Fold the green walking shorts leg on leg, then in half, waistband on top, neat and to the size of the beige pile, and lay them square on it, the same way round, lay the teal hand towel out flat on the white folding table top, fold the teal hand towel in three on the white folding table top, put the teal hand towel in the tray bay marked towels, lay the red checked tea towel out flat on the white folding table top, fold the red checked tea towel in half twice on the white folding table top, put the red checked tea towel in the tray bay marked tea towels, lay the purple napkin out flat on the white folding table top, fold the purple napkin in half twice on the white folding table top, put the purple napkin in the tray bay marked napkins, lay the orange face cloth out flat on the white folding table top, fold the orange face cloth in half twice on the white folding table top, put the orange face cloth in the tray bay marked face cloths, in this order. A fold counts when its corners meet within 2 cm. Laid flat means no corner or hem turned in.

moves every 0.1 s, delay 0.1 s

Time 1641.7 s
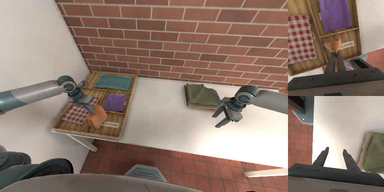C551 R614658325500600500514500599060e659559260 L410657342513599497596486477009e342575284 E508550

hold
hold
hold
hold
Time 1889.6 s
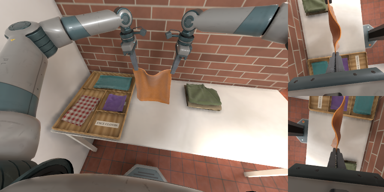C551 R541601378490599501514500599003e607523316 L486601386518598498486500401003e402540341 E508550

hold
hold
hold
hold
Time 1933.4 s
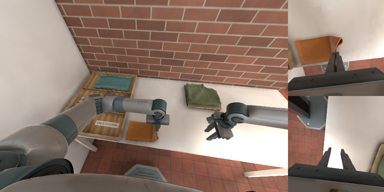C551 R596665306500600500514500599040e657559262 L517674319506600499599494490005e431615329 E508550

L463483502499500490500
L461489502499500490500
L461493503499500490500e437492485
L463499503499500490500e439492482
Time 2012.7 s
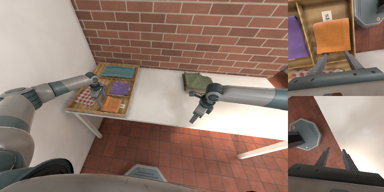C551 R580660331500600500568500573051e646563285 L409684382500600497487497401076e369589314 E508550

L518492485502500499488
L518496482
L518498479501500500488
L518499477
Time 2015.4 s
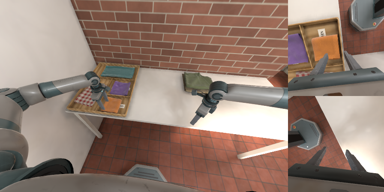C551 R581654328500600500568500573093e648560282 L420668366500600500487500401081e360583308 E508550

R503481490500500500510 L489460484500500500514e485478491
R503481491 L487461481
R502481491500500500510e503489495 L485462477499500500513
R503480491 L483463473
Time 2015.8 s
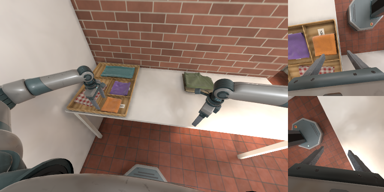C551 R582649326500600501568500573113e650558280 L417657362500600501487501401107e356577305 E508550

R502480490500500500510 L481464471499501500514
R502481489 L479464467
R501481489500500500505 L478464465500500500507
R501483490 L480468468
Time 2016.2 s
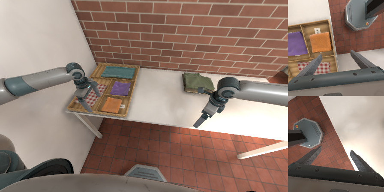C551 R583644323500600501568500573128e651556277 L411647353500600500486500401128e349571298 E508550

R501486491 L482475472
R501491494 L488484482
L494491490
hold
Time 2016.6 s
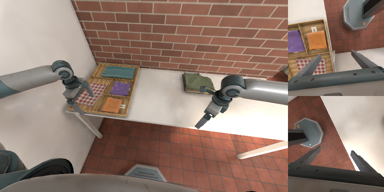C551 R583640321500600501568500573128e653554276 L406640346500600500487500401128e343565288 E508550

hold
hold
hold
hold
hold
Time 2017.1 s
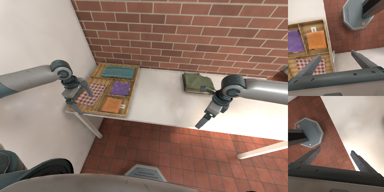C551 R583640321500600500568500573128e653554275 L406639345500600500487500401128e343565288 E508550

R501499499
R502500498
hold
hold
hold
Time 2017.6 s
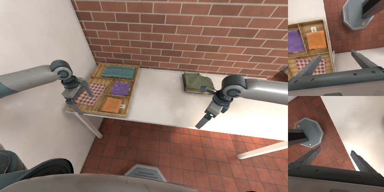C551 R584640321500600500568500573128e653554275 L406639345500600500487500401128e343565288 E508550

R500499499
hold
hold
hold
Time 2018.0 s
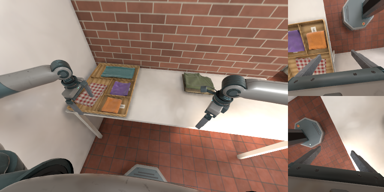C551 R584640321500600500568500573128e653554275 L406639345500600500487500401128e343565288 E508550

hold
hold
hold
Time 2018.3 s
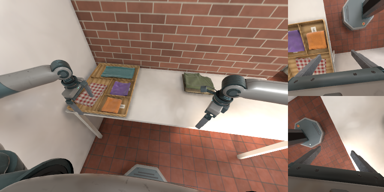C551 R584640321500600500568500573128e653554275 L406639345500600500487500401128e343565288 E508550

hold
hold
hold
hold
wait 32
done
